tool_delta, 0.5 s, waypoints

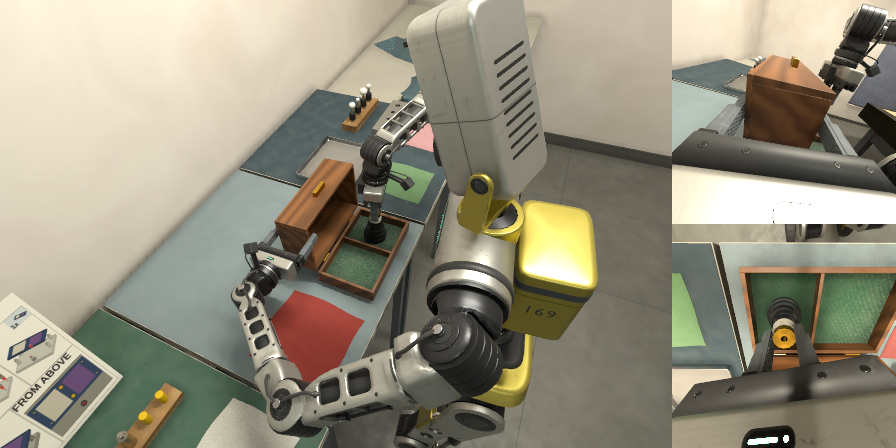R 59 800 784, 0 100 0, -23 0 -97, 29. L -150 755 676, 45 0 89, 89 -7 -45, 91. Base. Camera 910, -5 73 68, 100 6 0

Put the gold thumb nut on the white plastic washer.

R498501501499499568495 L499502501499500500497 B500500500
